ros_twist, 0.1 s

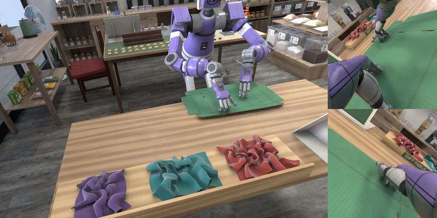R 649 -94 9, 0 0 -100, 100 4 0, 0, tips 64 96 80, 23 80 105, 5 84 111, -13 79 106. L 528 82 18, -1 -1 -100, -89 46 0, 96, tips 15 13 123, 21 -104 125, 4 -107 125, -13 -107 122. Base. Camera 1518 -514 658, -82 9 -57, 16 98 -7

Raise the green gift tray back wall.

right_twist: {linear: {x: 0.005, y: 0.000, z: 0.003}, angular: {x: 0.03, y: -0.02, z: 0.03}}
right_gripper: {position: 0.000}
right_thumb: {thumb_x: 0.000, thumb_y: 0.000, thumb_z: 0.000}
right_index: {index_x: 0.000, index_y: 0.000, index_z: 0.000}
right_middle: {middle_x: 0.000, middle_y: 0.000, middle_z: 0.000}
right_ring: {ring_x: 0.000, ring_y: 0.000, ring_z: 0.000}
left_twist: {linear: {x: 0.000, y: 0.000, z: 0.000}, angular: {x: 0.00, y: 0.00, z: 0.00}}
left_gripper: {position: 0.096}
left_thumb: {thumb_x: 0.000, thumb_y: 0.000, thumb_z: 0.000}
left_index: {index_x: 0.000, index_y: 0.000, index_z: 0.000}
left_middle: {middle_x: 0.000, middle_y: 0.000, middle_z: 0.000}
left_ring: {ring_x: 0.000, ring_y: 0.000, ring_z: 0.000}
cmd_vel: {linear: {x: 0.000, y: 0.000}, angular: {z: 0.00}}
